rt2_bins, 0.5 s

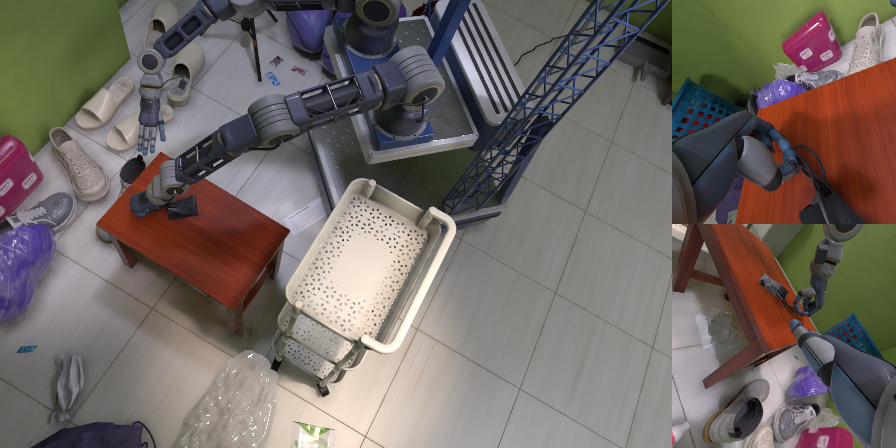R 830 -99 373, 2 10 -99, 36 93 10, 27, tips 47 87 62, 22 122 80, 4 131 84, -14 119 85. L 893 142 359, -7 1 -100, -99 9 7, 0, tips 15 -31 90, 16 -42 92, 5 -38 54, -8 -36 48. Camera 794 878 1842, -25 -35 -90, -95 28 16

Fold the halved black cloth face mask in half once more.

0 128 128 128 128 128 128 171 128 128 128 128 128 128 128 128 128 128 128 128 129 128 126 128 128 128 255 128 128 128 128 128 128 128 128 128 128 128 128
